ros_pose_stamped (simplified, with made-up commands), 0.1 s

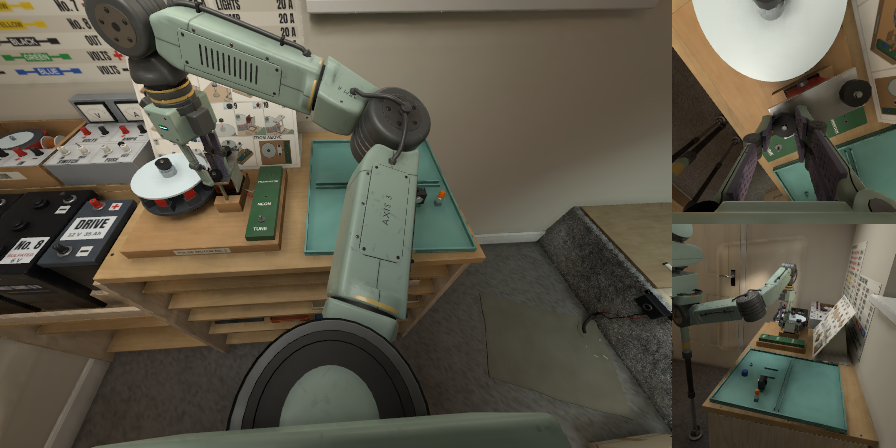R 638 230 147, 0 0 -100, 89 -45 0, 27. Base. Head -3 52. Camera 231 -4 468, 62 -4 -78, -6 -100 0
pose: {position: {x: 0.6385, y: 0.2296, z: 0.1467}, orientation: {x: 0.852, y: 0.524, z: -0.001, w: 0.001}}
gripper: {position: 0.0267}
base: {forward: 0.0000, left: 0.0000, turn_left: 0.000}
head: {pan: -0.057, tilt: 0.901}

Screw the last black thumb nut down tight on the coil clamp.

pose: {position: {x: 0.6385, y: 0.2296, z: 0.1468}, orientation: {x: 0.882, y: 0.471, z: -0.001, w: 0.001}}
gripper: {position: 0.0168}
base: {forward: 0.0000, left: -0.0002, turn_left: 0.000}
head: {pan: -0.055, tilt: 0.899}
